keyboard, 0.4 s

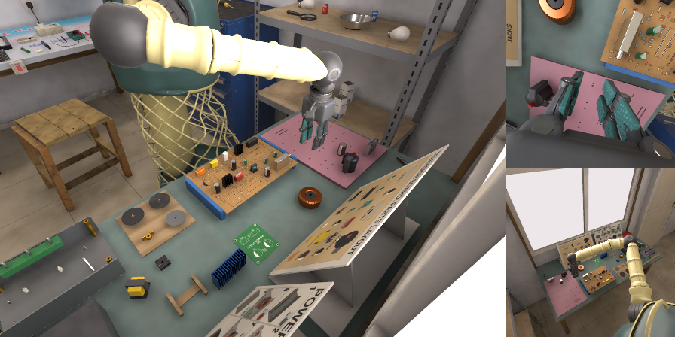R 189 522 706, -1 100 0, -69 0 72, 36. Base. Camera 629, 0 68 74, 100 0 0

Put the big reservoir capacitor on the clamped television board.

> d79 f2 w37 z5
